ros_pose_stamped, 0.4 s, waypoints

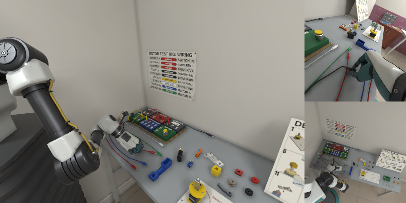R 169 -465 25, 19 -24 -95, -70 -71 4, 0, tips 15 36 124, 16 57 126, 7 45 65, -10 41 59, -22 41 53. Base. Camera -459 -511 580, 91 -7 -41, -11 -99 -7
pose: {position: {x: 0.1689, y: -0.4647, z: 0.0248}, orientation: {x: 0.915, y: -0.371, z: 0.138, w: 0.078}}
gripper: {position: 0.0000}
thumb: {thumb_x: 0.0146, thumb_y: 0.0358, thumb_z: 0.1245}
index: {index_x: 0.0161, index_y: 0.0568, index_z: 0.1256}
middle: {middle_x: 0.0067, middle_y: 0.0445, middle_z: 0.0655}
ring: {ring_x: -0.0099, ring_y: 0.0409, ring_z: 0.0589}
little: {little_x: -0.0218, little_y: 0.0408, little_z: 0.0532}
base: {forward: 0.0000, left: 0.0000, turn_left: 0.000}

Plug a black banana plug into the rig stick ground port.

pose: {position: {x: 0.1623, y: -0.4709, z: 0.0293}, orientation: {x: 0.967, y: -0.229, z: 0.086, w: 0.073}}
thumb: {thumb_x: 0.0156, thumb_y: 0.0406, thumb_z: 0.1235}
index: {index_x: 0.0170, index_y: 0.0520, index_z: 0.1242}
middle: {middle_x: 0.0068, middle_y: 0.0435, middle_z: 0.0676}
ring: {ring_x: -0.0098, ring_y: 0.0411, ring_z: 0.0599}
little: {little_x: -0.0214, little_y: 0.0408, little_z: 0.0539}
base: {forward: 0.0001, left: 0.0001, turn_left: 0.000}
